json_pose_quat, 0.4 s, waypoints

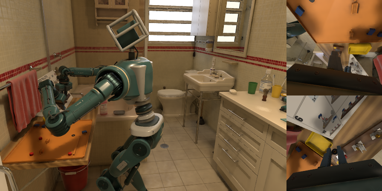R 554 -1 132, 17 -3 -98, -20 -98 -1, 19. L 419 166 140, 5 -57 -82, 100 9 0, 0. Base. Camera -407 1103 590, 30 -91 -30, -95 -32 2
{"right": {"position": [0.554, -0.001, 0.132], "rotation": [0.006, 0.991, -0.102, 0.089], "gripper": 0.019}, "left": {"position": [0.419, 0.166, 0.140], "rotation": [0.221, 0.645, 0.703, -0.204], "gripper": 0.000}, "base": [0.000, 0.000, 0.000]}

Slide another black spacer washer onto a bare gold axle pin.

{"right": {"position": [0.554, 0.000, 0.131], "gripper": 0.017}, "left": {"position": [0.419, 0.167, 0.140]}, "base": [0.019, -0.044, -0.059]}
